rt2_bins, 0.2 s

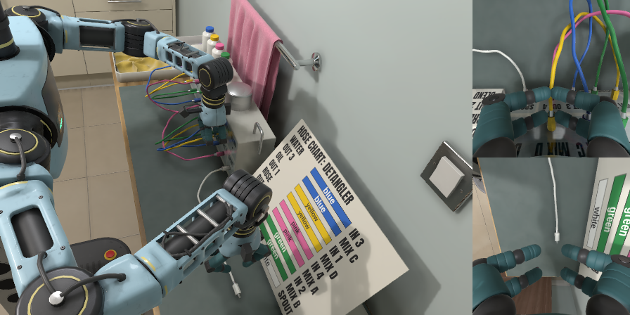R 417 -384 910, 0 0 -100, 100 0 0, 24, tips 19 -20 109, 19 20 109, -19 20 109, -19 -20 109. L 488 5 899, 0 0 -100, 5 100 0, 0, tips 19 6 110, 19 -8 109, -19 -12 108, -19 12 108. Base. Camera 224 -723 1590, 31 65 -69, 93 -34 10

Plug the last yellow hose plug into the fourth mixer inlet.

0 128 128 128 128 128 128 200 128 128 128 128 128 128 128 128 128 128 128 128 129 128 128 128 128 128 255 128 128 127 128 129 127 128 129 127 128 127 127 128 128 128
